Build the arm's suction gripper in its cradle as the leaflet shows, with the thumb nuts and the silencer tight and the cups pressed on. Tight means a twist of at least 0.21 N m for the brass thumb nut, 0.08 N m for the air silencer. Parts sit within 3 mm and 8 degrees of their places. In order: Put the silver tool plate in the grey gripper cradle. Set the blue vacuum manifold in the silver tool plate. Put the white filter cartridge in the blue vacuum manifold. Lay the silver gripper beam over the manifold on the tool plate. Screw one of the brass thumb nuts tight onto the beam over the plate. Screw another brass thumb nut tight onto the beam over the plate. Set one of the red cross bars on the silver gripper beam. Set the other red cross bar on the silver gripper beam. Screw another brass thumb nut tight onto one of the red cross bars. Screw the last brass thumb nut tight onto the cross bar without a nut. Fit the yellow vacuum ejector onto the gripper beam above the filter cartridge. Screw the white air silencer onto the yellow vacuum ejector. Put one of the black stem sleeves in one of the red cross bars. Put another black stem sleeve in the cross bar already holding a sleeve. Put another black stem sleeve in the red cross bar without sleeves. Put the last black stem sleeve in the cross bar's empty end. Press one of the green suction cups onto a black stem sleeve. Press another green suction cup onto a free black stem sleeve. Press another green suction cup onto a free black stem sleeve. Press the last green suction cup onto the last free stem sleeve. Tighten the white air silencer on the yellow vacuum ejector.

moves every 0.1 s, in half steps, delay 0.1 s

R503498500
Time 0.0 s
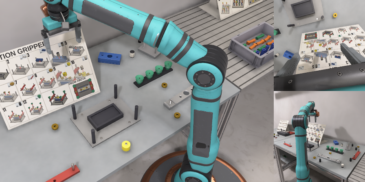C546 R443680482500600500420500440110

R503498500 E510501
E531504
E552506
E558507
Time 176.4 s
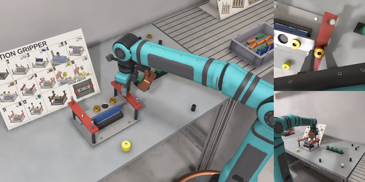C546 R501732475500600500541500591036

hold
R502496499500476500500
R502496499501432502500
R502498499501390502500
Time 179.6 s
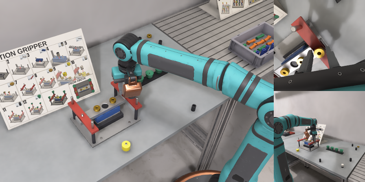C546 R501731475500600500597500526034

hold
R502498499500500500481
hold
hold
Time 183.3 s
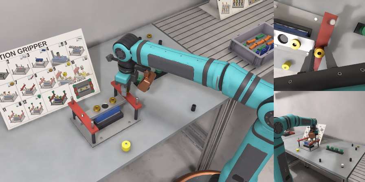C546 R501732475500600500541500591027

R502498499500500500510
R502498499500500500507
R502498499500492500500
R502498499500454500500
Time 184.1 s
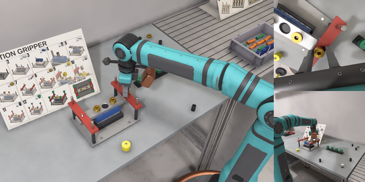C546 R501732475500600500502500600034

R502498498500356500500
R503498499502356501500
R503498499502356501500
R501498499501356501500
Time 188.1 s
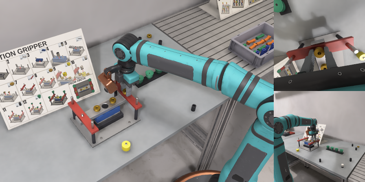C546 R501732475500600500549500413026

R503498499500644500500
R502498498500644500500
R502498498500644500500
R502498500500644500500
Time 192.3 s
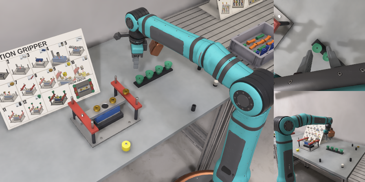C546 R512730521499600499489501599038

R532524630502456498500
R531522629502456500500
R531522629502456501500
R532524629502458501500
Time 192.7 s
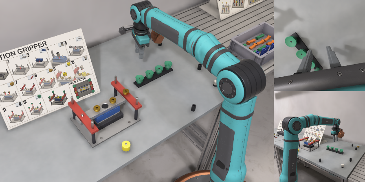C546 R517735542500600499464500593038

R533524629503458499500
R532524629503456499500
R530524630503456499500
R530524630502456501500
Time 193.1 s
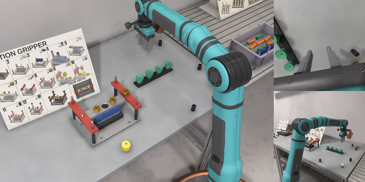C546 R523739567500600500440500580038

R531524628500456500506
R531522629500456500500
R531522628501458499500
R529526628503458500500
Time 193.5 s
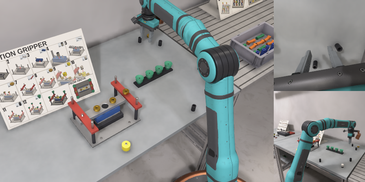C546 R527743586500600499424500565044

R530528622503460500500
R525526602503466500500
R519520577502474499500
R511510544502484499500
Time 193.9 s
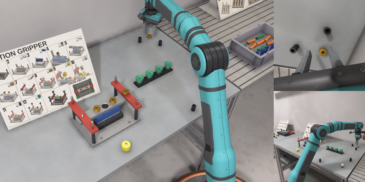C546 R532748605500600499411500546044

hold
hold
hold
hold
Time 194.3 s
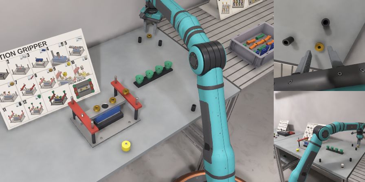C546 R533749610500600500409500542044

hold
hold
R498496496
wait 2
R497514495
R497528495
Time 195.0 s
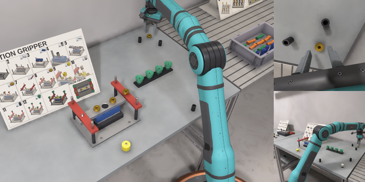C546 R533749609500600500409500542044

R496536495
R498532496
R498524496
R499516498
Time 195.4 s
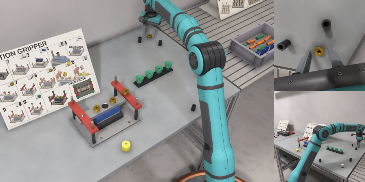C546 R532755609500600500409500542044

hold
hold
hold
R501496497500500500471
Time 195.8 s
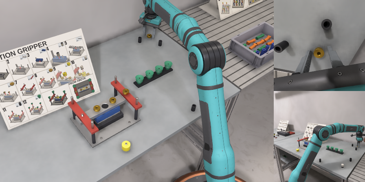C546 R532757609500600500409500542044

hold
hold
hold
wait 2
R497472495500498500500
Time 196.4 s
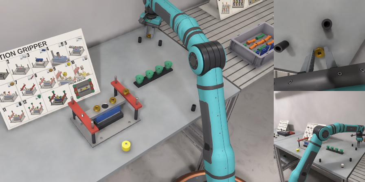C546 R532756609500600500409500542026

R495450485500494500500
R484430459500484500500
R472428432500472500500
R459438409500462500500
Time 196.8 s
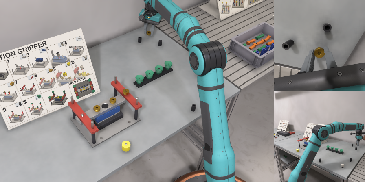C546 R531749606500600500407500537026

R455452397500456500500
R455462393500454500500
R454468392500452500500
R454468392500452500500
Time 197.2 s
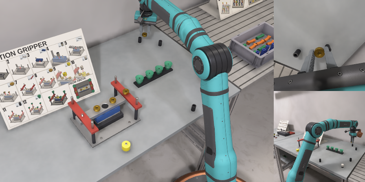C546 R524742590500600500401500513026

R451470390500452500500
R453468391500454502500
R453468390500454502500
R454468390498454502500
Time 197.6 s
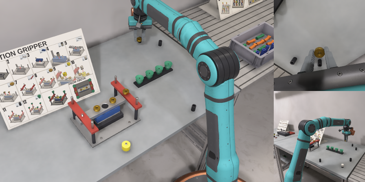C546 R516737572500600500401500485026

R453470390498452500500
R453470391498452500500
R454470390500452500500
R453470392500454500500
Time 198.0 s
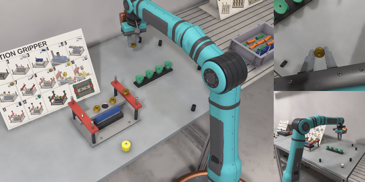C546 R508732554500600500409500459026

R454470390499452502500
R452468391499452502500
R455470392499452502500
R455468393500454500500
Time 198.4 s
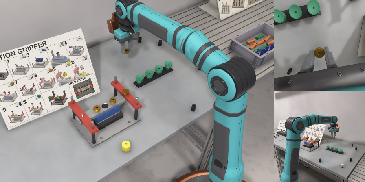C546 R500728536500600500424500435026

R455472392500454500500
R454474389499454501500
R454480390498452501500
R454486390498452501500
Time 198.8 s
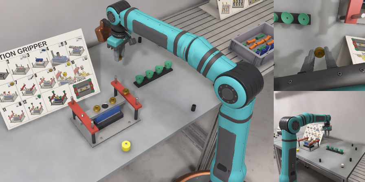C546 R491723516500600500447500415026

R454494390498452501500
R453498391498452501500
R453500390498452501500
R454502391500452500500
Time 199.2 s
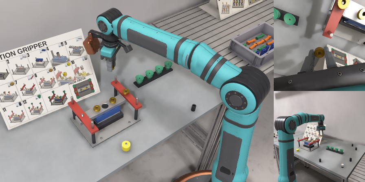C546 R483723498500600500472500404026

R454500390500452500500
R454500389500452500500
R454500389498452500500
R454502391498452500500
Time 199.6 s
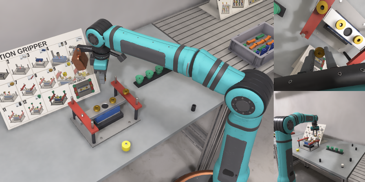C546 R475723479501600501500501400026

R454500392498452500500
R454500390498452502500
R453500390498452502500
R454502390498452502500
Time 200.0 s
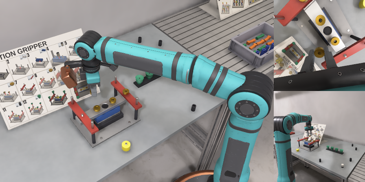C546 R468724464501600500525500403026

R456504393500454500500
R463508410500460500500
R471510432500470500500
R485508460497482501500
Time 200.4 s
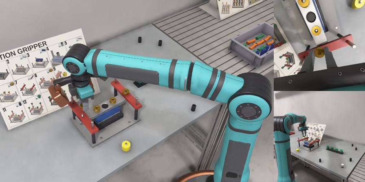C546 R460725446501600501550500413026

hold
hold
hold
hold
hold
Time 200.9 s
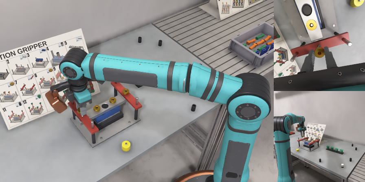C546 R459726443500600500553499415026

hold
R504498500
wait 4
R503506502
R505512503502500501500
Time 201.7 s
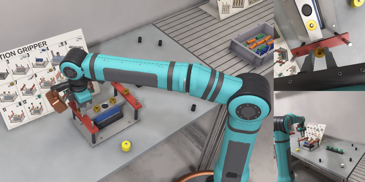C546 R459726443500600500553500415026

R505516503
R504514500
R503514499
R503512499
